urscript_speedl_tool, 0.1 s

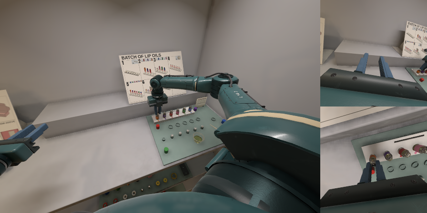R -15 448 517, 0 100 0, 94 0 33, 13. L -435 291 251, -12 14 98, 99 0 13, 32. Base. Head -37 38. Camera 536, 0 61 79, 100 0 0

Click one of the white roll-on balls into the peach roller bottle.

speedl(in_tool([0.002, 0.001, 0.042, 0.00, 0.00, 0.00]), a=5) # right
rq_move(238) # right
speedl(in_tool([0.000, 0.000, 0.000, 0.00, 0.00, 0.00]), a=5) # left
rq_move(181) # left
set_base([0.000, 0.000, 0.00])
set_head([0.00, 0.00])
